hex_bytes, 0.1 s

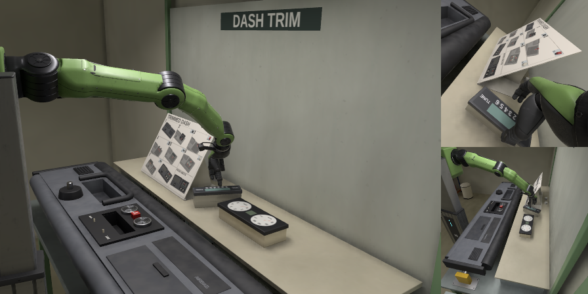R -6 532 1452, 11 99 -3, -24 5 97, 71, tips 15 4 124, 24 90 125, 6 90 125, -10 40 66. Base. Camera 1505, 0 27 96, 100 -1 0

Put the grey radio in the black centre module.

8158008697DC7A284442B800800800800800800800800800800800800800800800
